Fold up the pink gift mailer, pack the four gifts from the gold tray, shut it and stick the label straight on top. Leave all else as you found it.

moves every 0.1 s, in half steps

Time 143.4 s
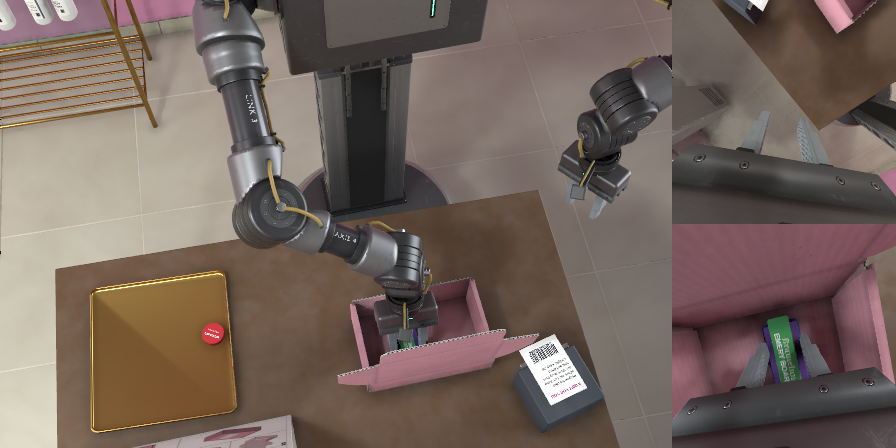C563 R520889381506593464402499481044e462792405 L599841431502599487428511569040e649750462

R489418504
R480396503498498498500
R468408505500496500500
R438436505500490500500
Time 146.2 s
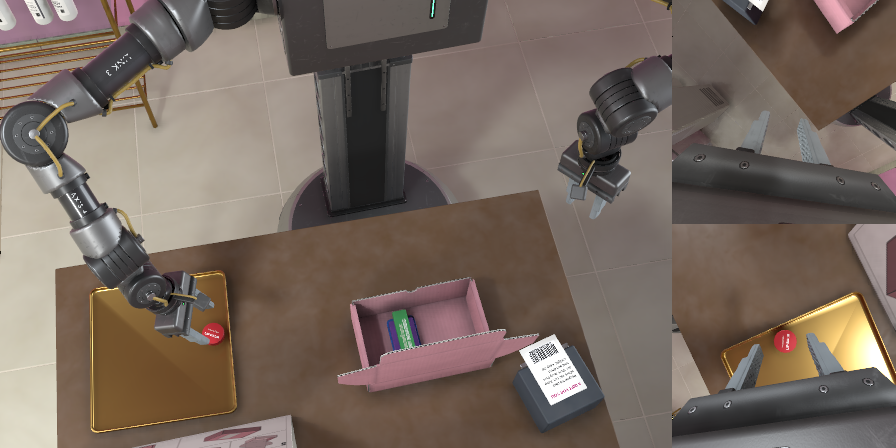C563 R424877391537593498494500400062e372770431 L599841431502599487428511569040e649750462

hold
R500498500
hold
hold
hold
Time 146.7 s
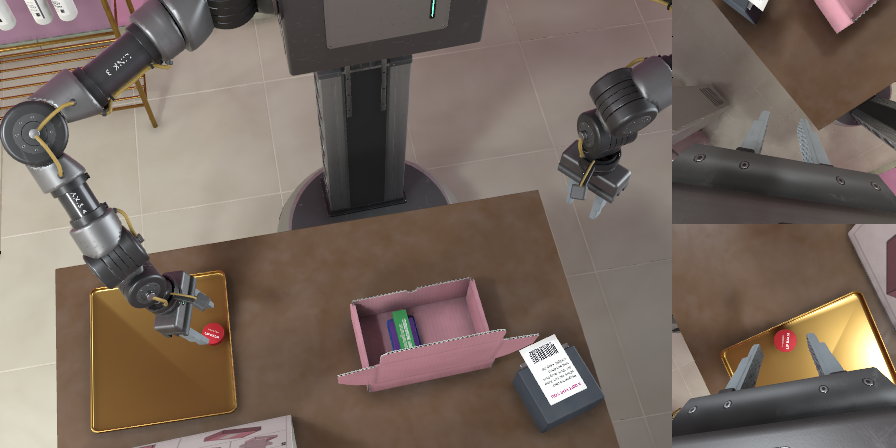C563 R423877391537593498494500400062e372770431 L599841431502599487428511569040e649750462

hold
R500538500
R498576500
R496584501
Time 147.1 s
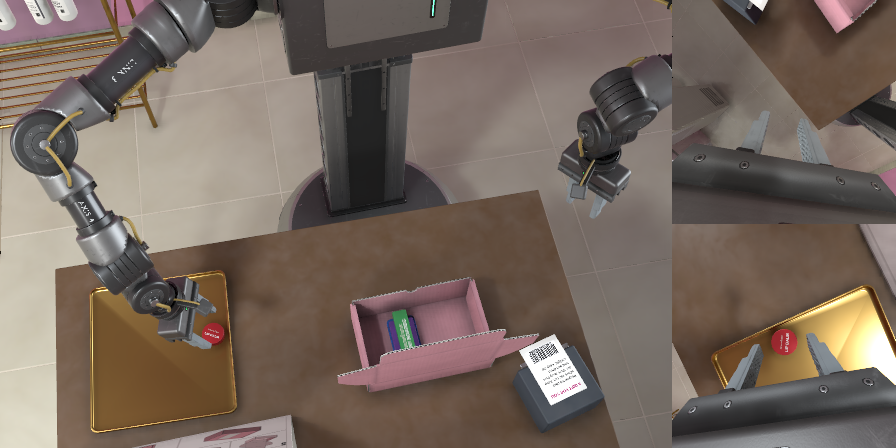C563 R423886391537593498494501400062e375774430 L599841431502599487428511569040e649750462

R498562498
R500538500
R503524504
R502512502
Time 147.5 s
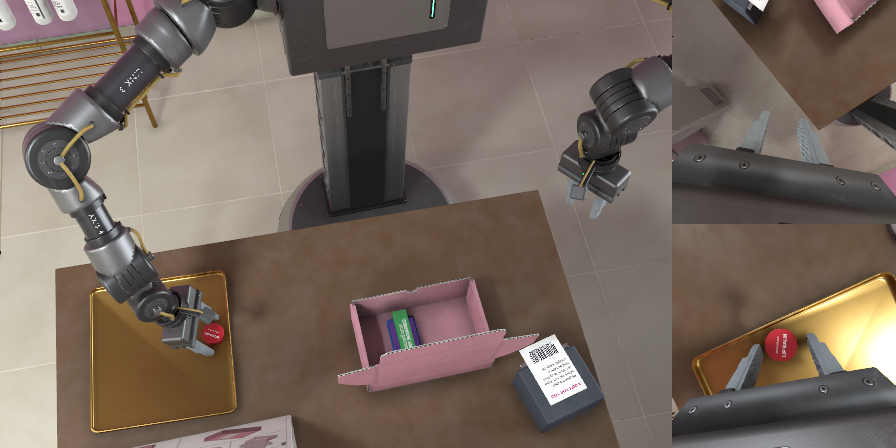C563 R423894391537593498494501400062e378780428 L599841431502599487428511569040e649750462

hold
R500502498
hold
R500500500500500500460
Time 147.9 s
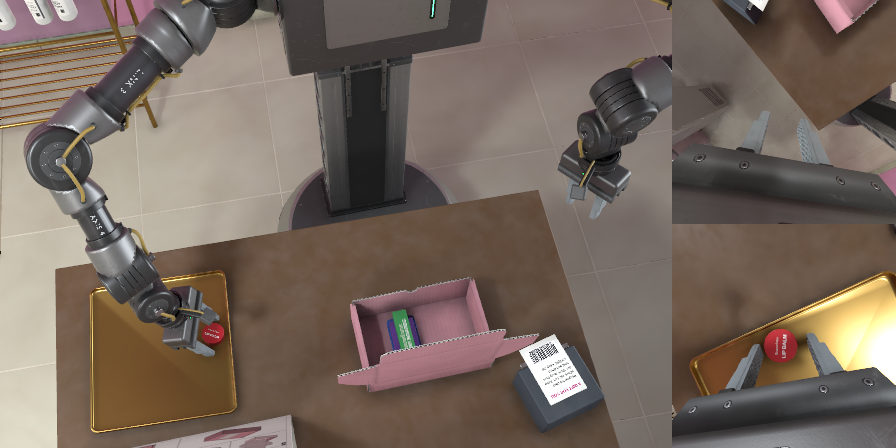C563 R423894391537593498494501400062e378781428 L599841431502599487428511569040e649750462

R500500502500500500460
R500500502500500502460
R500500502500500502460
R500500502500500500490
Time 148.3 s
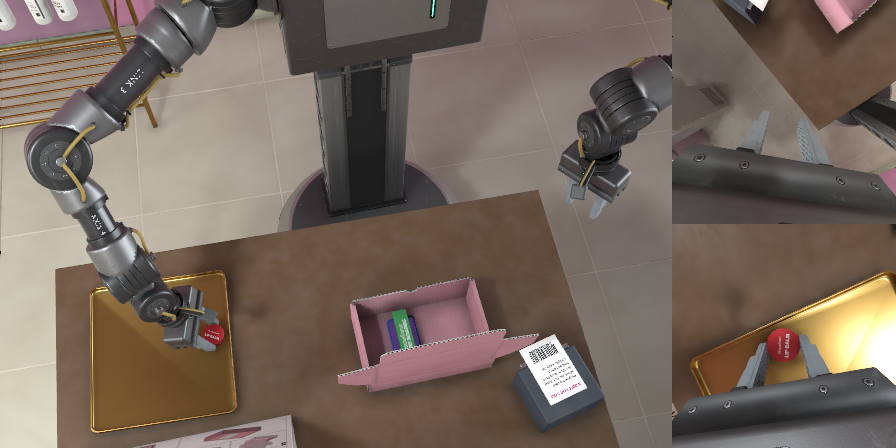C563 R423894391536593498494501400043e378780427 L599841431502599487428511569040e649750462

R500500500500500500490
R500500500500500500490
hold
R500500502
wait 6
R498500502
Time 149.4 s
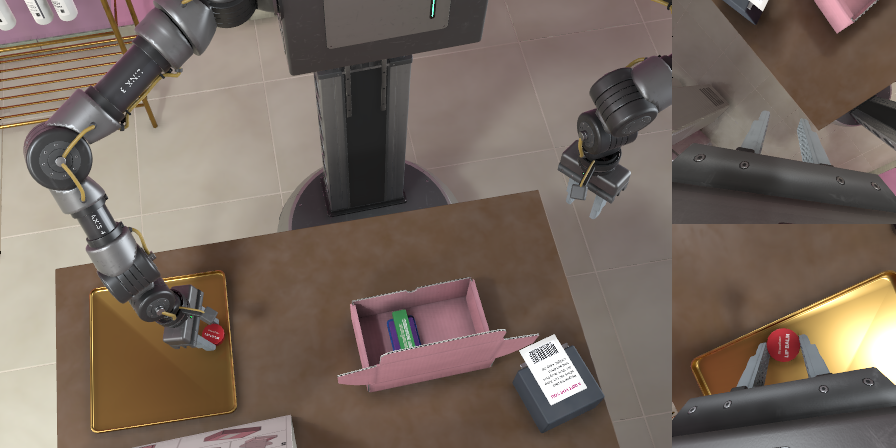C563 R423894392537593498494501400043e378780428 L599841431502599487428511569040e649750462

hold
hold
hold
R500464500
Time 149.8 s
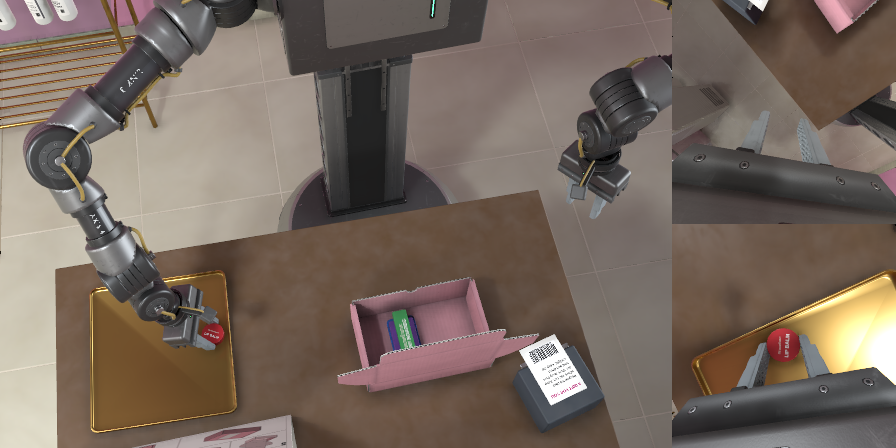C563 R423894392537593498494501400043e378780428 L599841431502599487428511569040e649750462

R506430501
R529418493500496500500
R559434488502492500500
R590450480502490500500e537476457
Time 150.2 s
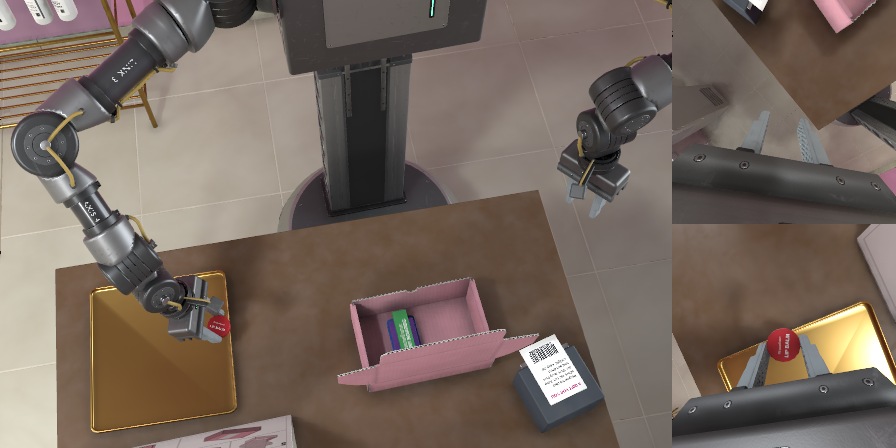C563 R430880391537593499497501400043e376773428 L599841432502599487428511569040e649750462

R606460480500488500500e553482444
R612464481500486500500
R608464481500486500500
R611464483500486500500
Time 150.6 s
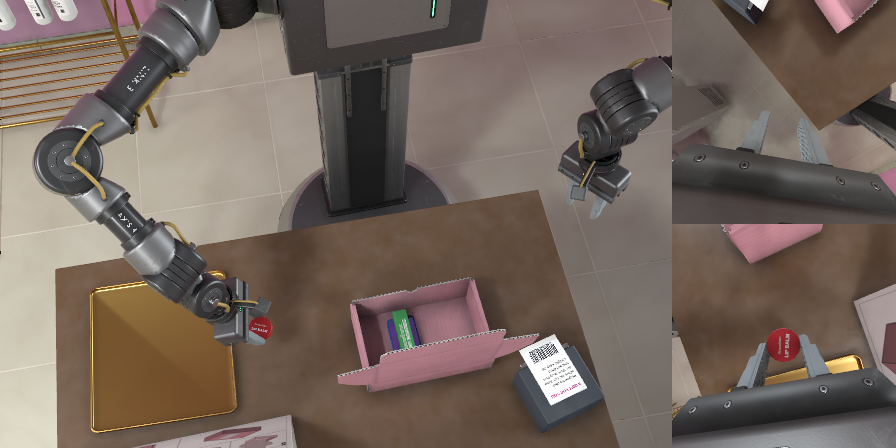C563 R452873387537593503506501400043e387770418 L599841431502599487428511569040e649750462

R611466485500488500500
R611470485500488500500
R613474484500488498500
R616482490500490498500
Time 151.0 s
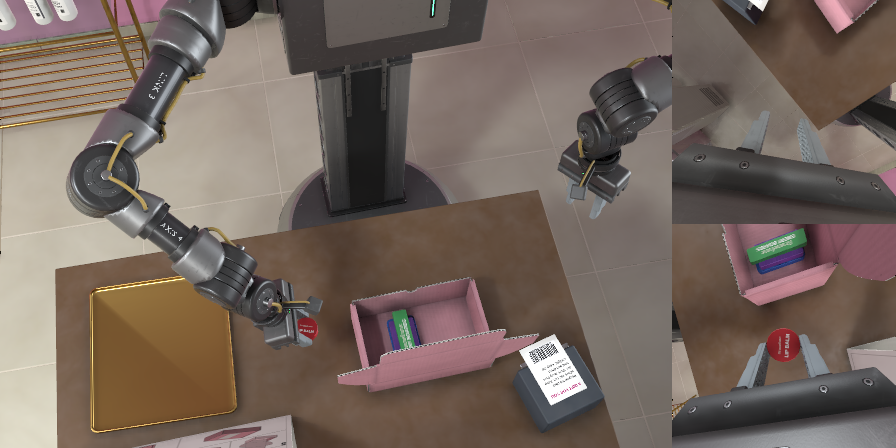C563 R474867384537593506514501401043e402769408 L599841431502599487428511569040e649750462

R615490498500494500500
R616498504500496500500
R615504508e595510471
R615508510e601512474
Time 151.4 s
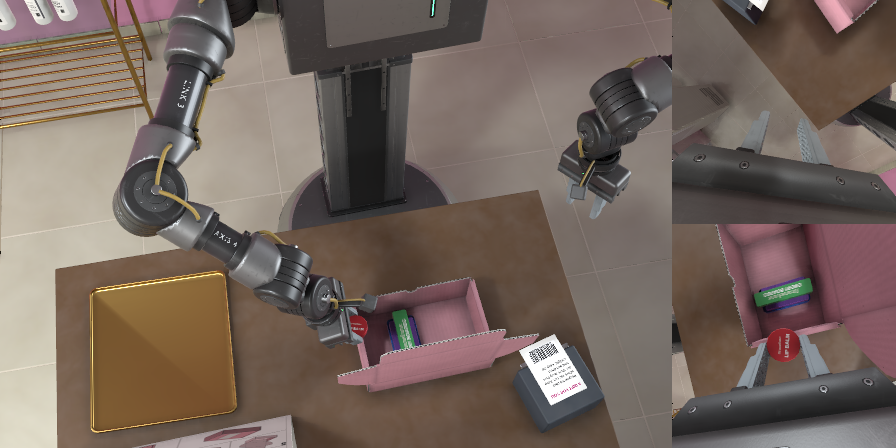C563 R497867385536593507517501401043e420771401 L599841431502599487428511569040e649750462

R615510510500498500500
R615510510
R615508510
R616506512498498500500
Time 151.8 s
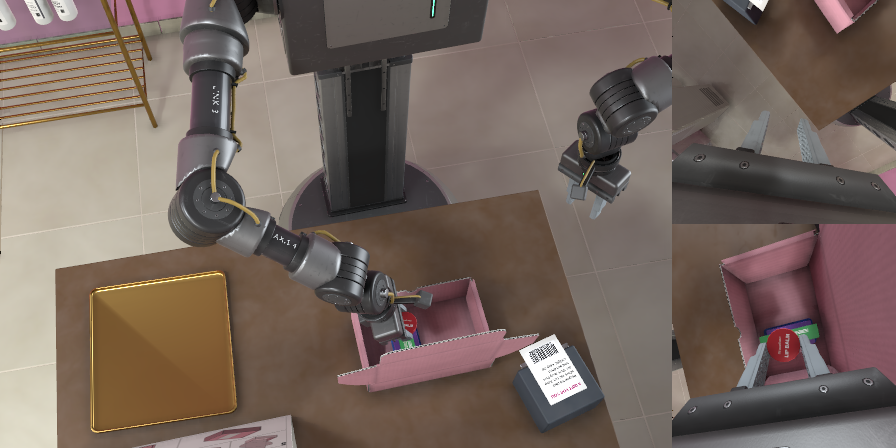C563 R520869387536593508518502402043e441774398 L599841431502599487428511569040e649750462

R616506514
R606512512
R591524511500498498500
R558554506
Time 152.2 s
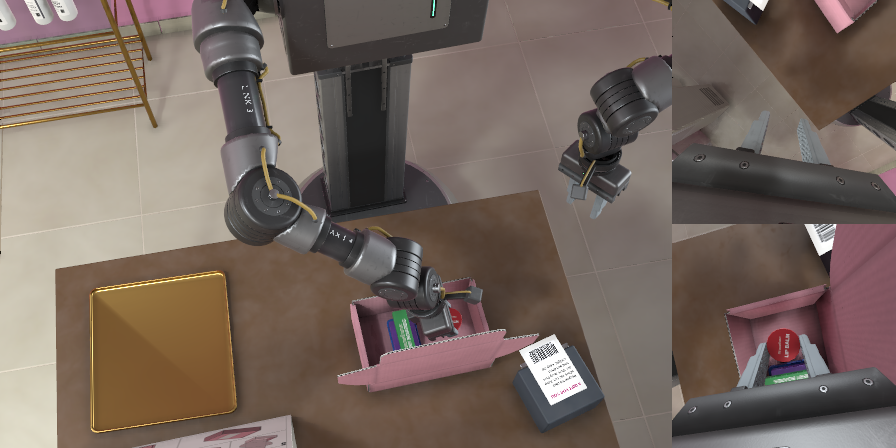C563 R540873389536593508520501402043e461778401 L599841431502599487428511569040e649750462

R527582503
R504600499
R498598498
R496576499
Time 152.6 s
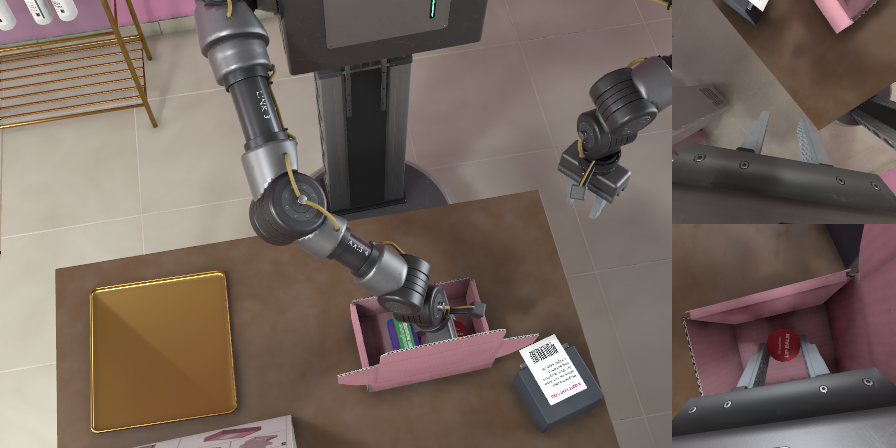C563 R542891389536593509520501402043e470790406 L599841431502599487428511569040e649750462

R496548501498500500518
R498520500
R498508500
hold
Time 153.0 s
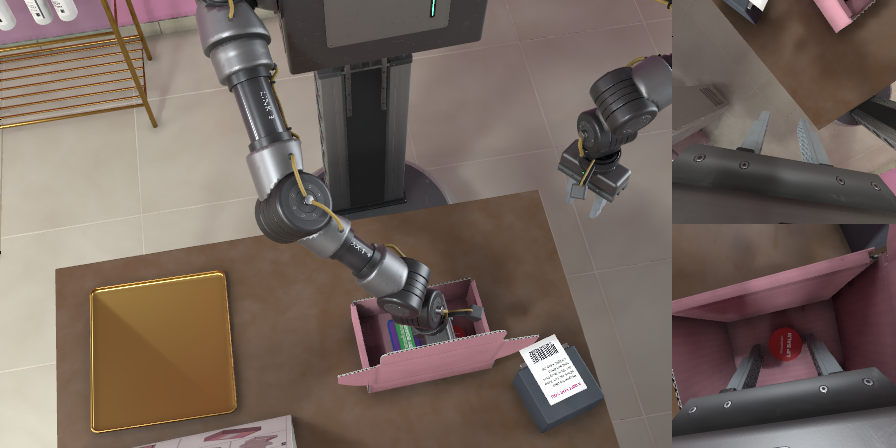C563 R542895390537593508520500402060e471794408 L599841431502599487428511569040e649750462

R498504498
hold
hold
hold
R494460499
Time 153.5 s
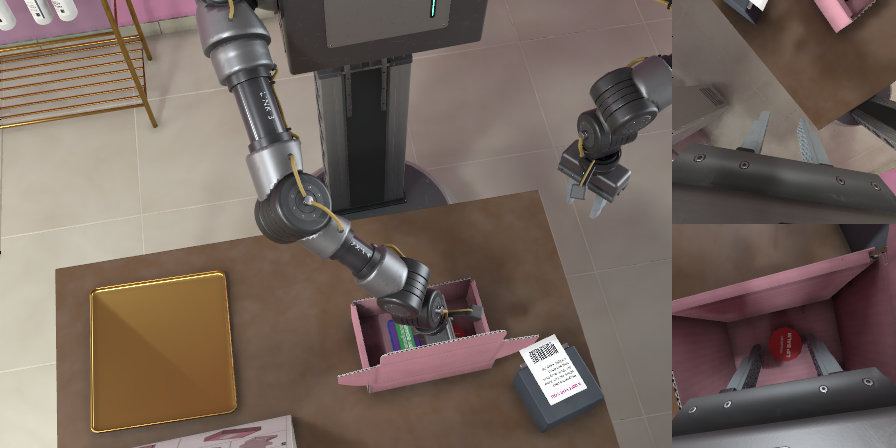C563 R542895390537593508520500402060e471794408 L599841431502599487428511569040e649750462

R492418499
R494384501
R493386505502500502497
R471398499501500506500
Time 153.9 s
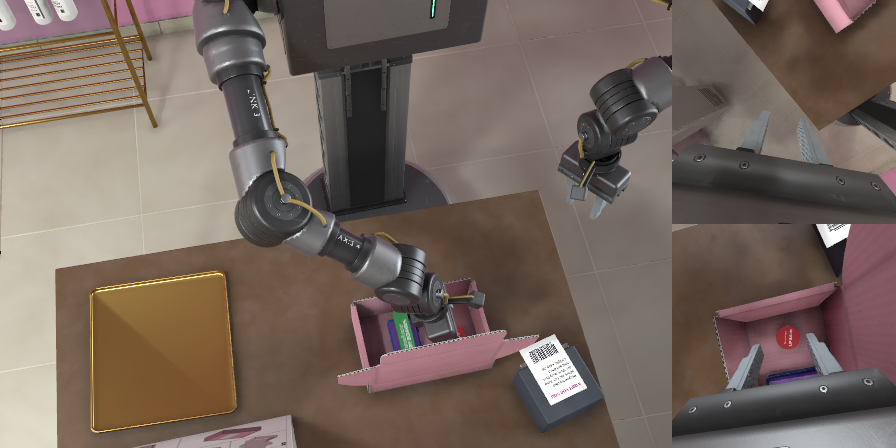C563 R541877390536593508520500402061e464781402 L599841431502599487428511569040e649750462

R441416488502500510490 L497500496500502500500
R417434478502500512496 L476500468502514502500
R402442472504500513500 L450498436507526505500
R394448474504498513500 L431496417511534504500
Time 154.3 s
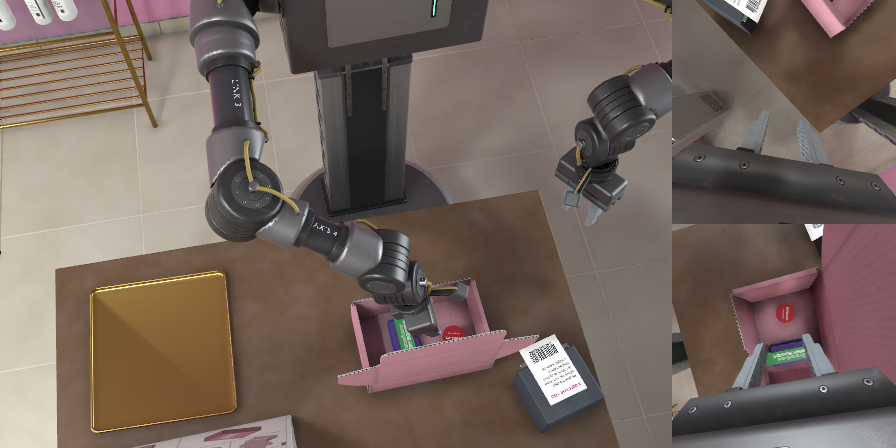C563 R527862387529595508519502402051e453769398 L595841426500599488434508575040e645750457

R390448476503498516495 L424496414511536506500
R393448478503498516500 L424498414509536507500
R397444477503500516489 L428500415509534507500
R395438478503500516500 L434500414509534507500e416496435
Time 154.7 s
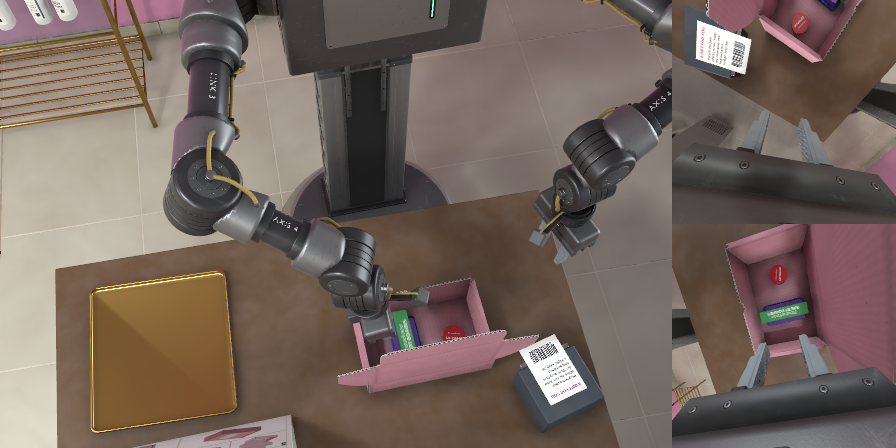C563 R506852382520597510520506402043e441758397 L581841408494600497454500589040e631750443

R394436476501500516500 L438498413509534507500e408494439
R407444465502498514500 L448498414507530505500
R431458451502498514500 L461500415505526503500
R468476434502500510500 L481504416503518504500
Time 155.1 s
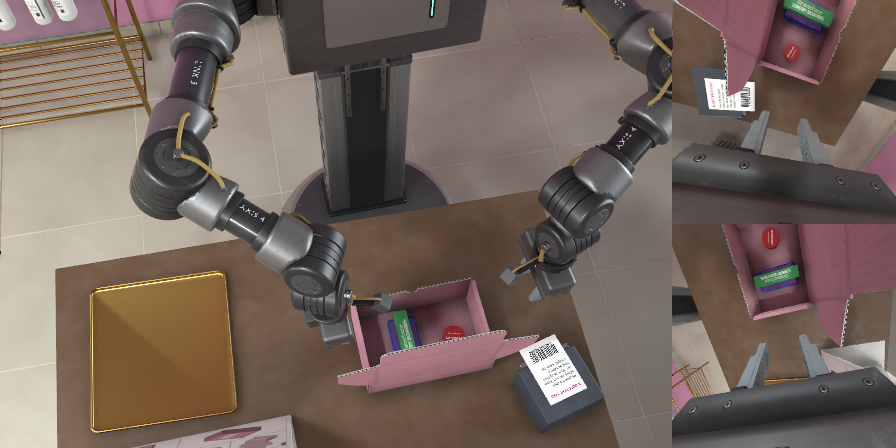C563 R488841375511599511520508402043e433748398 L570841391491599505474493596040e613749432

R500492421501500508503 L499506413502510502500
R521504413501500506500 L513508412502506502500
R528506414 L516506414500506502500
R518504442498500502495 L510502443
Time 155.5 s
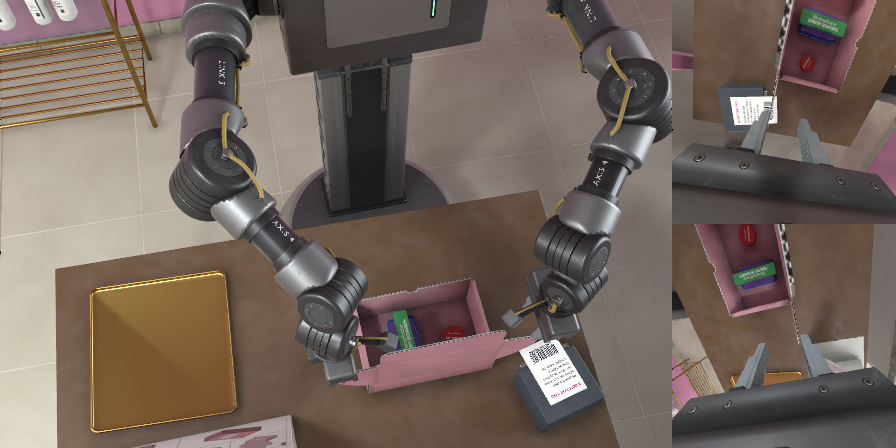C563 R490841359507599512519510402046e450750398 L571842374489599508481490598040e596752425

L502498477498502498500
L500498500
R499498504498500500505
hold
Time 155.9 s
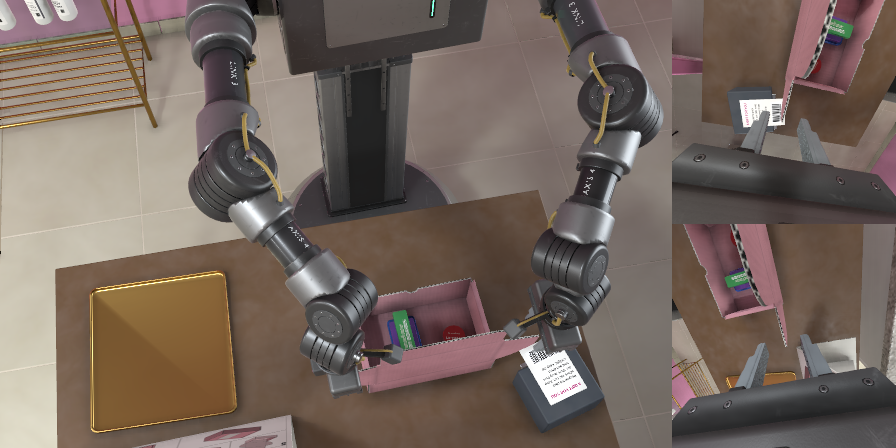C563 R491841356507599511519509402046e454751398 L571842372490599507482491598040e592753424

hold
hold
hold
hold
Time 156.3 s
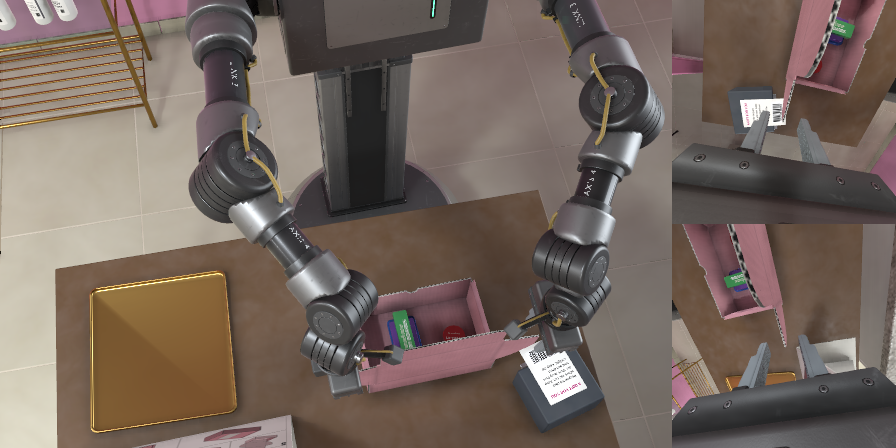C563 R491841355507599511519509402041e454751398 L571842371490599507481491598040e593753424

hold
hold
R505524503 L494522499
R509548507 L486542500
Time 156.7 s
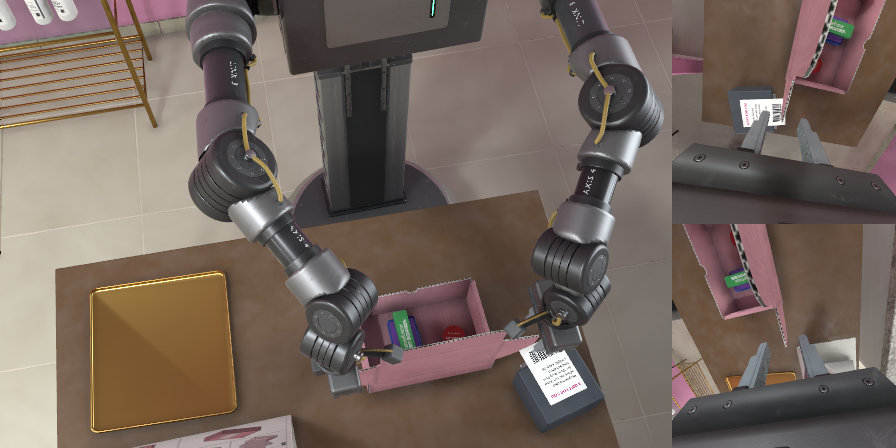C563 R491842356507599511519509402041e454751398 L571843371490599507481491598040e592753424

R512564508 L482556501
R513556504 L486550498
R509536503 L490534502
R504514501 L496512501
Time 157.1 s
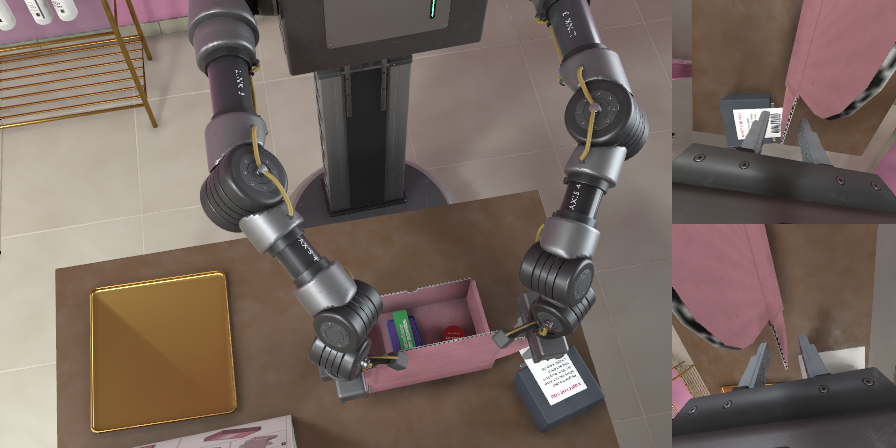C563 R493853357506599511519510402041e457759398 L568853371490599507481491598040e589760423

hold
R500498502500500500460 L500498502498500500460
hold
L500500500500500500500
